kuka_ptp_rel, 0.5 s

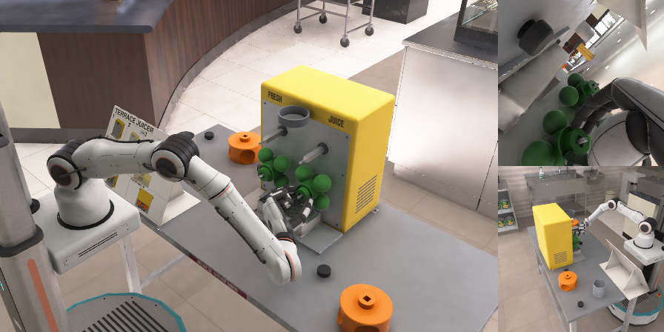R joints 68 67 71 31 136 76, 552 -455 165, 99 3 14, -4 100 2, 39, tips 22 37 176, 35 95 178, 9 99 178, -14 61 79, -31 59 72. Torso joints 505. Base. Camera -469 -1208 1135, 60 57 -56, 69 -73 -1

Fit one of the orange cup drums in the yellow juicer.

PTP_REL {A1 0.10, A2 -0.04, A3 0.08, A4 -0.17, A5 0.12, A6 -0.13}
GRIP(58.6)
SET_thumb({thumb_x -0.1, thumb_y -9.9, thumb_z 0.1})
SET_index({index_x -0.9, index_y 11.1, index_z 0.0})
SET_middle({middle_x 0.0, middle_y 7.4, middle_z 0.1})
SET_ring({ring_x 0.6, ring_y -1.8, ring_z 9.8})
SET_little({little_x 0.3, little_y -3.1, little_z 8.5})
